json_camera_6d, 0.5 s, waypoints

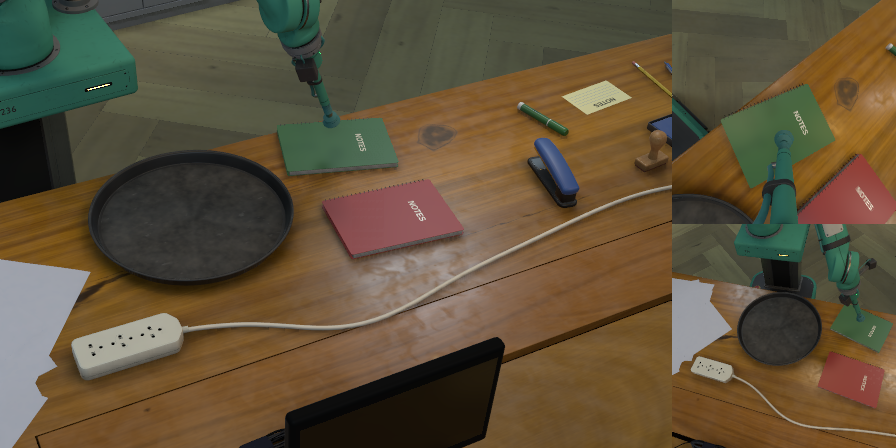R -8 -190 1881, 22 54 81, 97 -9 -21, 40. Camera 1148, 4 -76 -65
{"arm": {"position": [-0.008, -0.190, 1.881], "rotation": [0.042, -0.840, 0.541, 0.974, -0.086, -0.209], "gripper": 0.040}}

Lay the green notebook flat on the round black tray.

{"arm": {"position": [0.001, -0.166, 1.919], "rotation": [0.070, -0.690, 0.720, 0.998, 0.043, -0.056], "gripper": 0.040}}
